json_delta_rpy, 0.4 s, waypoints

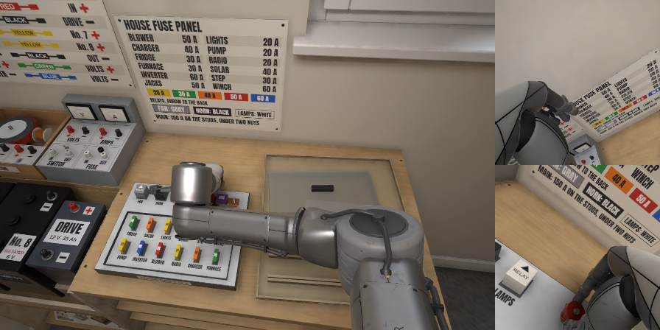R 703 -53 58, 0 1 -100, 99 -11 0, 9, tips 16 33 134, 16 70 135, 7 47 74, -11 44 65. L 688 70 619, 0 0 -100, -100 0 0, 104, tips 9 10 133, 25 -112 135, 7 -113 135, -11 -113 131. Base. Camera 257 -187 711, 65 4 -76, 2 -100 -3

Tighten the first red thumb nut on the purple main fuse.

{"right": {"position": {"x": -1.3, "y": 0.2, "z": -2.5}, "rotation": {"roll": -0.8, "pitch": 0.0, "yaw": -31.5}, "grip": 0.00, "thumb": {"thumb_x": 0.0, "thumb_y": 0.9, "thumb_z": -0.1}, "index": {"index_x": 0.0, "index_y": 0.3, "index_z": -0.1}, "middle": {"middle_x": 0.1, "middle_y": 0.1, "middle_z": 0.2}, "ring": {"ring_x": 0.0, "ring_y": -0.2, "ring_z": 0.0}}, "left": {"position": {"x": 0.3, "y": 1.7, "z": -0.7}}}
